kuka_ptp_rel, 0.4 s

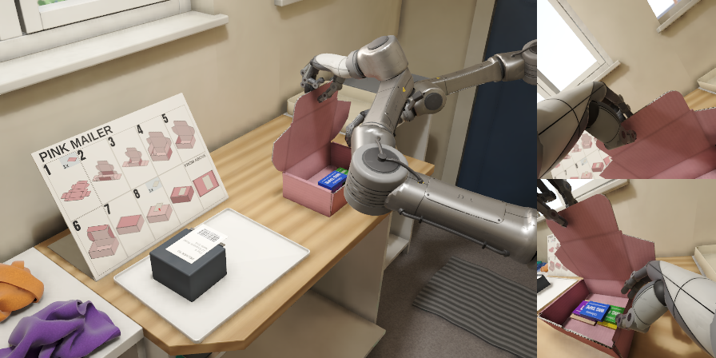R joints 86 72 -93 96 -71 11 -131, 693 -138 895, 9 75 -66, 100 -4 9, 39, tips 14 23 134, 25 79 135, 7 79 135, -10 44 72. L joints 94 36 -63 94 39 -81 73, 774 -16 1074, 44 -4 -90, -90 8 -44, 22, tips 15 -31 134, 26 -69 136, 7 -70 135, -11 -44 72. Torso joints 515. Base. Camera 169 1100 1591, 48 -71 -52, -83 -56 0

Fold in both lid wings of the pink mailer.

R: GRIP(43.3)
L: PTP_REL {A1 -0.06, A2 0.01, A3 0.00, A4 -0.21, A5 -0.03, A6 0.20, A7 -0.14}
L: GRIP(10.0)
L: SET_thumb({thumb_x 0.7, thumb_y -6.0, thumb_z -0.1})
L: SET_index({index_x 0.1, index_y 8.2, index_z -0.9})
L: SET_middle({middle_x 0.0, middle_y 6.0, middle_z 0.1})
